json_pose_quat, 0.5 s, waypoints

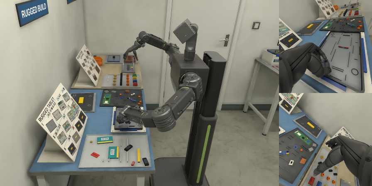R 394 -409 292, 0 0 -100, 100 0 0, 81, tips 13 -10 103, 18 89 104, 3 89 105, -11 90 102, -24 88 86. L 427 99 46, -35 -31 -89, -70 72 2, 5, tips 14 -25 91, 15 -49 92, 5 -37 56, -8 -34 50, -18 -34 45. Base. Camera 434 1302 875, -6 -89 -46, -100 5 3
{"right": {"position": [0.394, -0.409, 0.292], "rotation": [0.001, -0.707, -0.707, 0.000], "gripper": 0.081, "thumb": [0.013, -0.010, 0.103], "index": [0.018, 0.089, 0.104], "middle": [0.003, 0.089, 0.105], "ring": [-0.011, 0.090, 0.102], "little": [-0.024, 0.088, 0.086]}, "left": {"position": [0.427, 0.099, 0.046], "rotation": [0.224, 0.369, -0.898, 0.079], "gripper": 0.005, "thumb": [0.014, -0.025, 0.091], "index": [0.015, -0.049, 0.092], "middle": [0.005, -0.037, 0.056], "ring": [-0.008, -0.034, 0.050], "little": [-0.018, -0.034, 0.045]}, "base": [0.000, 0.000, 0.000]}

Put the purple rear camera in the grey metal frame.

{"right": {"position": [0.394, -0.410, 0.292], "rotation": [0.002, -0.707, -0.707, 0.000]}, "left": {"position": [0.464, -0.059, 0.047], "rotation": [0.187, 0.615, -0.751, 0.153], "gripper": 0.000, "thumb": [0.015, -0.030, 0.089], "index": [0.016, -0.045, 0.090], "little": [-0.017, -0.033, 0.046]}}
